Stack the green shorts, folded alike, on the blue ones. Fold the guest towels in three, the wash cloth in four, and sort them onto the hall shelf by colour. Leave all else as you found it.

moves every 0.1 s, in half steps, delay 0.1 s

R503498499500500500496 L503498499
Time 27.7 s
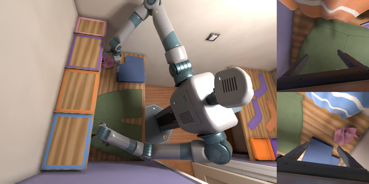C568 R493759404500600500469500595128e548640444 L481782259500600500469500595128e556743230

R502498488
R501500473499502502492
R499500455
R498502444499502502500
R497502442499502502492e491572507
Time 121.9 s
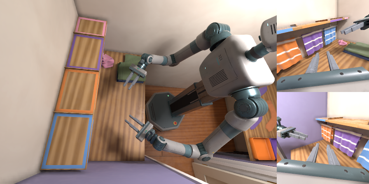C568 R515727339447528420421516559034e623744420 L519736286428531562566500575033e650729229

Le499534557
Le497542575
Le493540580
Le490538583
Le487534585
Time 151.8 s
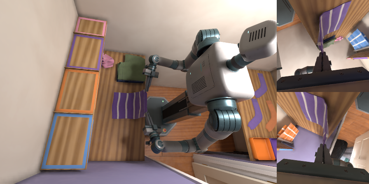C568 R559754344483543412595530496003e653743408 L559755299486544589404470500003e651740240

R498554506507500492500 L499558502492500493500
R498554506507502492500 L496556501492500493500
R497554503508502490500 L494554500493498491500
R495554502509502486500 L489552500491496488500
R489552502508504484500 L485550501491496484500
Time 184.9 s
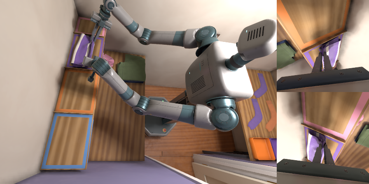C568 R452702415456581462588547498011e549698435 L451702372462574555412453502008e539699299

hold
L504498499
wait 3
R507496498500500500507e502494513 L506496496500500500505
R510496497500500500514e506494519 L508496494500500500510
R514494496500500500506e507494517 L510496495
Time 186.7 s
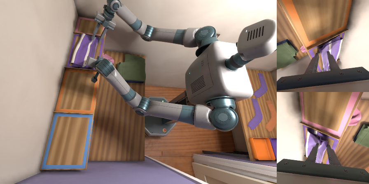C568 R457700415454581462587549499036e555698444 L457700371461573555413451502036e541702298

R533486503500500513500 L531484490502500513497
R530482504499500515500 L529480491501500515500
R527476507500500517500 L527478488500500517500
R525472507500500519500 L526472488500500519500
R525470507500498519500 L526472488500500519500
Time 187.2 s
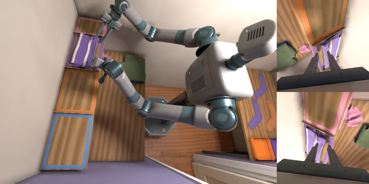C568 R464697416446575462582558498040e563703448 L463697369453569555418442502037e546709296

R524468504500498519503 L524468487500500519500
R521468505500500517500 L521466488500500517500
R518470504501500515494 L519470490501500515500
R514474503500500511500 L512476489502500511500
R508484501500500506500 L509486493
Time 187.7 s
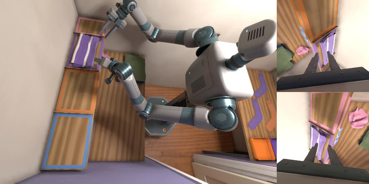C568 R469690418436567462573569499038e569707451 L468690367443561555427431502037e549713294

L504492495
hold
hold
hold
hold
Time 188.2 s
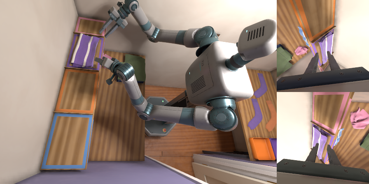C568 R469689419434565462571571499037e570707452 L468689366442559556429429501037e549714293

hold
R503496497
R502496494
R503494492
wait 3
R509498486493500502505 L507500492504506501505
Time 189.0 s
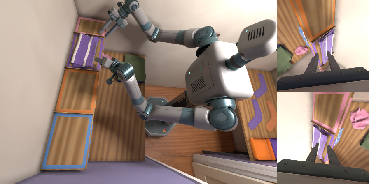C568 R469688418434565462571571499037e570707451 L468689366442559556429429501037e549714293

R516500472485500505504 L514502484508512501504e504512470
R524504449474498508500 L521506471514522503500
R532506435465498509500 L527506461520528503500
R535510430460498511500 L530512458522532504500
R536512434458498511504 L534516459525532502503
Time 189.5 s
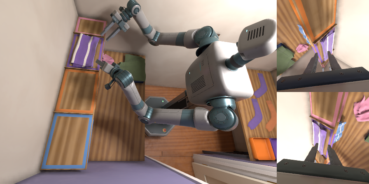C568 R472689413433559455569572491041e574715447 L471690364447556564430429504041e551718286

R535516444458498511500 L535518466524532504500
R533518454460498511500 L533520471524532504500
R532520469467496514500 L533522478520528509500
R532522482479494516500 L532524482514526514500
R533530490499492521500 L533532486507520522500
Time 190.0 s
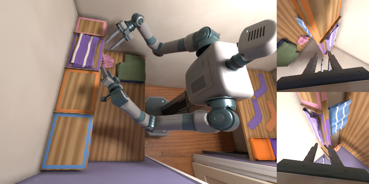C568 R480693399429533438562571468045e588731433 L478695355465539585435425508044e559726274

R534538493516490527500 L530538487500516530505
R533546497525488530500 L533546490498512535500
R532552499530488530500e555518494 L533552490497510537496
R532558501530488530500e555518494 L536558489497510537500
R534560501530488530500e558516493 L537562490495510538500
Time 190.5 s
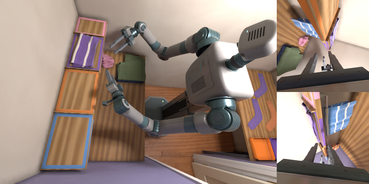C568 R487701398429525435550583477045e602737430 L484703353469531590452413513048e570733267

R534564501530488530500 L537566492495510538500
R533564503528488529500 L534568493496510537500
R531568502528488529500 L532570492497512537500
R528570504530488530500 L531570490496512537500
R524570504530488530500 L529572491495510538500
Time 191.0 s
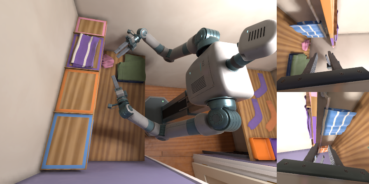C568 R494717399429524434528596504045e616740428 L492719352468524592484403520045e585740260

R521568505531488528500 L524570492495510538500
R520566505531488528500 L520568492497510537500
R517564506530488530500e524506487 L515562493496510537500
R511562506531490528500 L512562496494510536500
R504558506531490526500 L505558498489508536500
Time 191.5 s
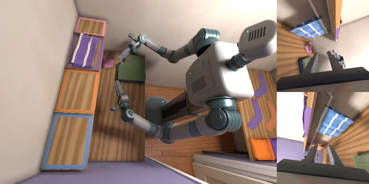C568 R499733401430523432504596529045e626741427 L497735350469518594515404523045e595743256

R497556508534490523500 L498558499483506536500
R495556509537490522500 L494558500477504534500e501500504
R488554511539492522500 L487556500473502535500
R483554513538492520500 L483554500473502533500
R478552515538492520500 L476554502473502533500
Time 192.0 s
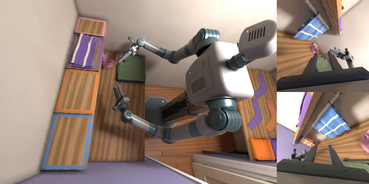C568 R498745402431527433485585550045e626741427 L497747350469520593539414532045e596743256

R473550516538492520500 L471554503473502533500
R468550518538494520500 L464552504473502535500
R465550520538494520500 L460548505473500535500
R459548520538492520500 L455548507473500533500
R454544522539492520500 L451548508473500533500
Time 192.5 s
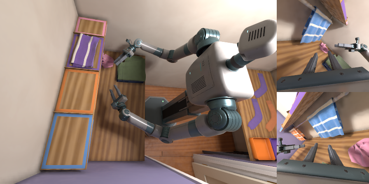C568 R492758406430534438469564570045e621741428 L490760351464530588561436547045e592742257

R450544523538492520500 L447548507473502533500
R447546524538494520500 L443548505473502533500
R442546526538494520500 L439546506473502535500
R438546525538494520500 L435544509473500535500
R433542527538492520500 L433542510473500535500
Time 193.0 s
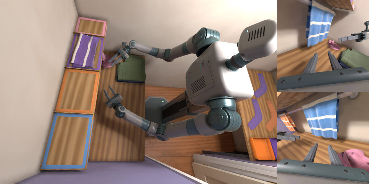C568 R479770412427541445455532583045e611739429 L476773353455538581576468557045e583739262

R433540527538492520500 L431540510473500533500
R440532526533494516500 L439534506478500526500
R454524516525496513500 L452524504483500519500
R474512508 L472512501490500511500
R491502501508500503500
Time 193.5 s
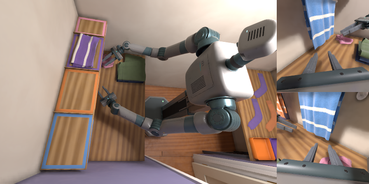C568 R465779418424543451447503585045e597736428 L462782356447540574580497559045e573735269

R500496500
hold
hold
hold
hold
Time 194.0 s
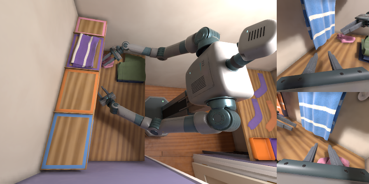C568 R463780419424544453447500585045e596736428 L460782356446541573580500559045e572734271

R501498498 L501498498
hold
L501496498
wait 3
R492498497 L494498500
R484500498 L485498501
R472500496 L473498503
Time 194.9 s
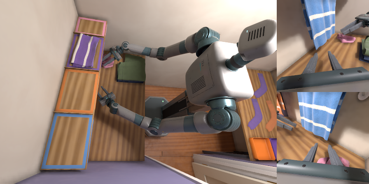C568 R463780419424544453447500585045e595736428 L459782356446541573580500559045e571734271

R464500494 L464498506
R461498490 L460498511499498502500
R461498490 L462498512
R462498489 L467498514
R461496484 L469496517
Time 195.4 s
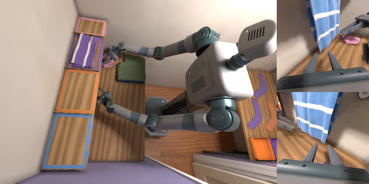C568 R455781418424544452447500585045e586733426 L451783358445540573580501560045e564729277

R461496480 L470496519
R464496477 L472496524
R471496479 L477496522
R479496482500502500500 L485496518
L494496511
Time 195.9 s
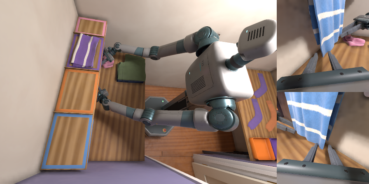C568 R446781414424544452447500585045e577729423 L444782363445540573580501560045e555721286

R496496492
R501496496500500500500
hold
hold
hold
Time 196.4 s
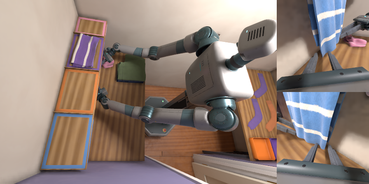C568 R444781413424544453447500585045e575729422 L443783365445540573580501560045e553718289

hold
L506492496
hold
R505496498
hold
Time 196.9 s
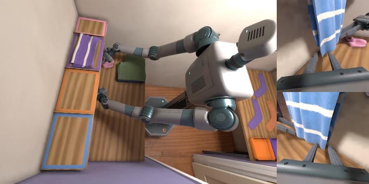C568 R444781413424544453447500585045e575729422 L443782365445540573580501560045e553719288

L505494498
hold
hold
R505494493500500500493 L508496501500500500493
R506494489500500500485 L513496505500500500485
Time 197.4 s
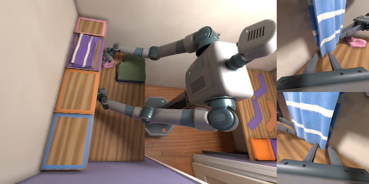C568 R444781413424544453447500585045e575729422 L443782365445540573580501560045e553719288

R507496487 L514496507
R507496487500500500490 L513494505500500500493
R506498489500500500490 L509492503
R506498489500500500492 L508494501500500500492
R506496489 L509496503
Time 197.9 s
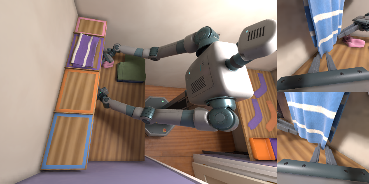C568 R445781411424544453447500585020e577730422 L445782366445541573580501560023e555721288

R508496490500500500495 L509496503500500500492
R507496492 L509494503
R506496494 L508494501500500500503
R504496495 L507496498
hold
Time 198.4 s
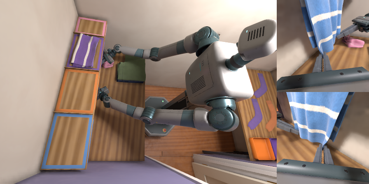C568 R446781409424544453447500585008e578731421 L446782367445541573580501560007e556722288

R501496496
R501496498500500500495 L505496498502500501495
hold
hold
L503494499
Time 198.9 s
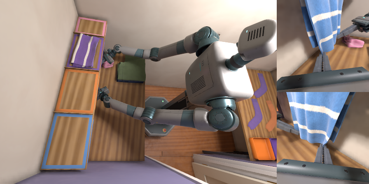C568 R446781409424544453447501585003e578731421 L446782367445540573580501560003e557722288

hold
hold
hold
R503496497
hold
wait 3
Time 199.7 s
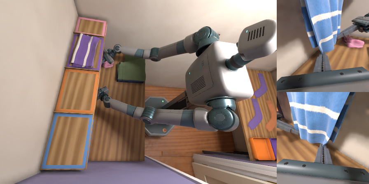C568 R446781409424544453447501585003e578731421 L446782367445540573580500560003e556722288

R518488498496500501500 L518486496503498497500
R537476496492500499500 L536472494506496494500
R563460495484502497500 L559454489512494489500
R580448490480502497500 L577438487515494486500
R586440490476504496500e582530508 L584430483519492483500
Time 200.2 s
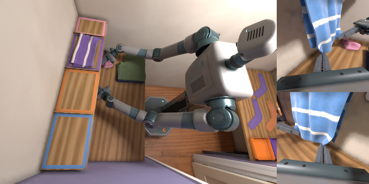C568 R453776409424542451449507585003e585734422 L452777366445540573578494562003e562727281

R584436489474502495500 L585426481521492482500
R579434486468500493500 L580424477526492481500
R579432481465498490500 L575424474531492479500
R578428470464498489500 L573422468533492478500
R578424464462498487500 L574422465533492478500
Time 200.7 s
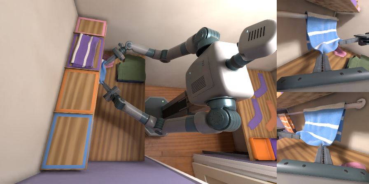C568 R470764406425536445451526583003e604739425 L469763362445536575572475565003e581739271

R575420456462498487500 L572422460533492478500
R569418454462498487500 L571422455533492478500e571522485
R565420453462496487500 L565422453533492478500e568518488
R562422452462496487500 L561424454533492478500e563516490
R557426452464496483500 L554428455532494475500e548510489
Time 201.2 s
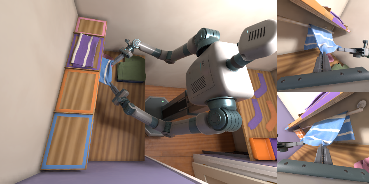C568 R488745396429526434455556570003e617741425 L486744352445526579559445559003e598745267

R553430453467496480500 L549432456531496473500e538508488
R550434454470494477500 L548434453527500471500e529504485
R548436455471494475500 L551434452525500471500e524502481
R546434455471492475500 L549434452525502471500e519502477
R544434452471492475500 L547432451526502469500
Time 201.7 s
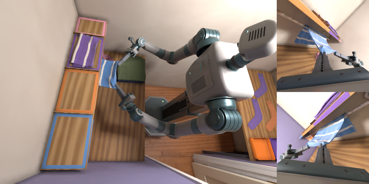C568 R498731387435521427464576554003e622742425 L496730343447520582544424547003e608746264

R542434453471492473500e495502496 L543434451526502469500
R539434455471494473500 L538436452526500469500
R535436455471494473500 L534438453525500471500
R531440456471492473500 L529440453525500471500
R524442456469492472500 L525442454525502471500
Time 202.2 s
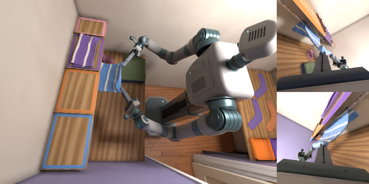C568 R508715376443516419482593532003e622742424 L506715332452515587522407528003e610746259

R517444457471494473500 L519446454526502469500
R510448459474496472500 L512448455522500467500e480496484
R505452462477498469500 L505452457518498466500e471494486
R501454462480498465500 L500454458515498465500e462490482
R496454463483500464500 L496456458515498463500
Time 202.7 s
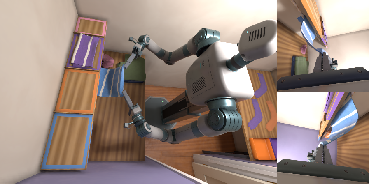C568 R510704366450512414504599512003e616742423 L509703322456512589497401512003e607745254

R492454461485500465500 L492456457513498462500
R491458461485500465500 L489458458513498462500
R488460462485500465500e438492484 L489460460513498462500
R487464464485500463500e436490482 L487464464513498462500
R485470469485500463500 L488470468513498464500
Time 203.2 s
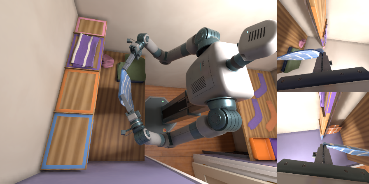C568 R508694358454515412532595499003e604741421 L506694313459515590467406501003e597742248

R485478471485500463500 L487476472513498464500
R485486478485502463500 L485486478511496464500
R483492481487504464500 L483492483511494464500
R479496486487508464500 L481498487509492463500e472490501
R477498488489510464500 L479500488509490463500
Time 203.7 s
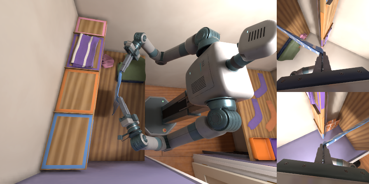C568 R504691352458518411556582490003e593738418 L503690308461518590444418493003e588738244

R472500490489512464500 L474500491509488463500
R469502491492512463500 L469500491509486463500
R467502492492512463500 L465500490507488462500
R465502492490512463500e460488475 L463502491507488462500
R460502492489512464500 L458504492507488462500
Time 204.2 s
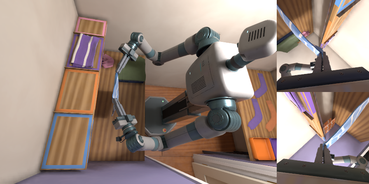C568 R497691349456524413577559478003e586736415 L495691305460524588422441481003e582736244

R456502493489512464500 L456504493508488465500
R455504497492512463500 L455504495508488465500
R452506498492512463500 L455504497509488463500
R451506500492512463500 L450504497507486462500
R452506498491512465500 L449504499506488464500e452476517
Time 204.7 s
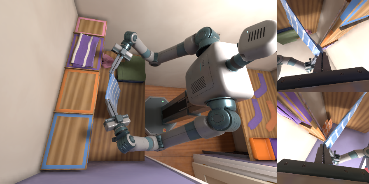C568 R486693348457530415588533467003e576733410 L484692304460530587410468470003e573731245

R458506500492512469500 L458506500506490470500
R466504499493508476500 L468504501504492476500
R481500500 L483502500
R494498500499502496500
hold
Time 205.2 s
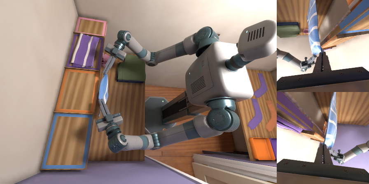C568 R477694348458534416591514460003e569729407 L476694304461535585408486464003e565727247

hold
hold
hold
hold
R501498503 L502500501
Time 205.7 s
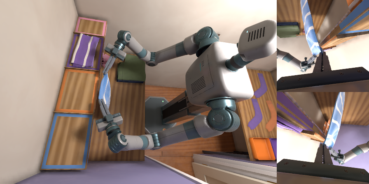C568 R477694348457534416590514460003e569729407 L476694304461535585408486463003e565727247

R503500503 L501500503
hold
L501500503
R501498503
hold
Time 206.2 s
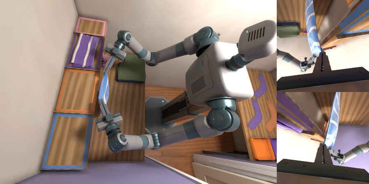C568 R477695348457534416590514460003e569729407 L476694304461535585408486463003e565727247

hold
hold
hold
hold
hold
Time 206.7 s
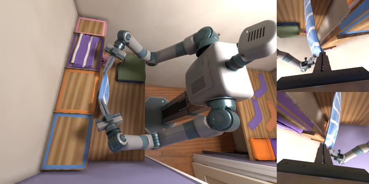C568 R477695348457534416590514460003e569729407 L475694304461535585408486463003e565727247

hold
hold
hold
hold
hold
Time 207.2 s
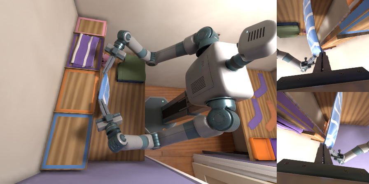C568 R477695348457534416590514460003e569729407 L475694304461535585408486463003e565727247

R515504499499500497500 L517504500501500498500
R530512498 L532512499
R547522498499500496500 L552524497501500496500
R561526496499498496500 L565530497502502494500
R569530497500496494500 L573534498
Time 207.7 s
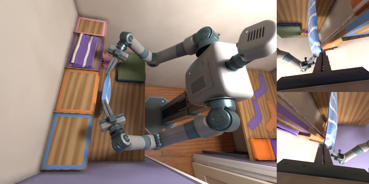C568 R482697348458535416591512459003e572731407 L481697304461535585408488463003e569730247

R572530496e552528497 L575536499500504494500
R575530497499496496500 L575534497500504494500
R578530496500496494500 L575534497500504494500
R579530498500496494500 L577530498499504496500
R577530499500496494500 L579530498499504496500e563522497
